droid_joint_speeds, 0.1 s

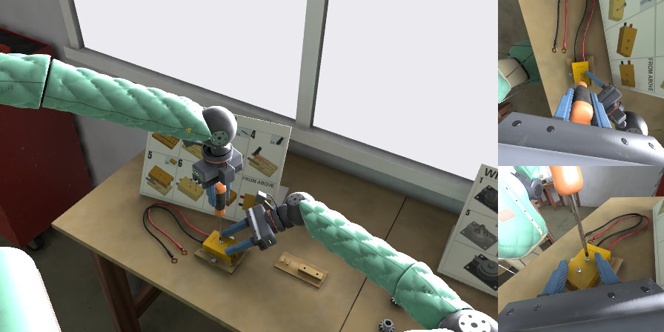R joints -65 114 60 118 164 -64 89, 582 -214 913, -39 83 -40, 91 42 0, 50. L joints 149 2 -123 101 -30 65 117, 587 -194 1068, -1 0 -100, 78 -62 -1, 29. Torso joints 458. Base. Camera -182 -423 1858, 74 15 -65, 21 -98 1

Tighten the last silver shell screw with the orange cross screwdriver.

[0.00, 0.00, 0.00, 0.00, 0.00, 0.00, 0.00, 0.55, -0.37, 0.20, 0.41, -0.02, -0.52, 0.27, -1.50, 0.82, -0.001, 0.000, 0.000, 0.00]
